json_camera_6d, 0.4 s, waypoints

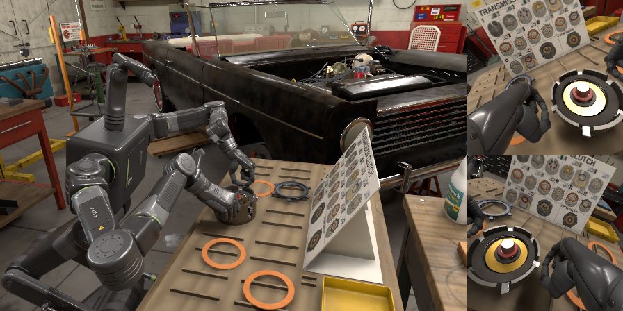R -20 182 1039, 12 75 65, 96 9 -28, 0, tips 17 40 106, 19 51 108, 7 44 68, -10 41 61, -21 40 55. L 30 113 1196, -6 99 12, -96 -9 26, 0, tips 17 -40 106, 19 -51 108, 7 -44 68, -10 -41 60, -21 -40 55. Base. Camera 642, -3 -92 -40
{"right": {"position": [-0.020, 0.182, 1.039], "rotation": [0.270, -0.655, 0.705, 0.955, 0.090, -0.282], "gripper": 0.000, "thumb": [0.017, 0.040, 0.106], "index": [0.019, 0.051, 0.108], "middle": [0.007, 0.044, 0.068], "ring": [-0.010, 0.041, 0.061], "little": [-0.021, 0.040, 0.055]}, "left": {"position": [0.030, 0.113, 1.196], "rotation": [-0.271, 0.095, -0.958, -0.961, -0.088, 0.263], "gripper": 0.000, "thumb": [0.017, -0.040, 0.106], "index": [0.019, -0.051, 0.108], "middle": [0.007, -0.044, 0.068], "ring": [-0.010, -0.041, 0.060], "little": [-0.021, -0.040, 0.055]}, "base": [0.000, 0.000, 0.000]}

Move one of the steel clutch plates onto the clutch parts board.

{"right": {"position": [-0.020, 0.186, 1.041], "rotation": [0.270, -0.655, 0.706, 0.955, 0.090, -0.282], "gripper": 0.000, "thumb": [0.017, 0.042, 0.105], "index": [0.020, 0.049, 0.106], "middle": [0.007, 0.044, 0.068], "ring": [-0.010, 0.041, 0.061], "little": [-0.021, 0.040, 0.055]}, "left": {"position": [0.028, 0.118, 1.197], "rotation": [-0.272, 0.096, -0.958, -0.961, -0.088, 0.264], "gripper": 0.000, "thumb": [0.018, -0.042, 0.105], "index": [0.019, -0.049, 0.106], "middle": [0.007, -0.044, 0.069], "ring": [-0.010, -0.041, 0.061], "little": [-0.021, -0.040, 0.055]}, "base": [0.000, 0.000, 0.000]}
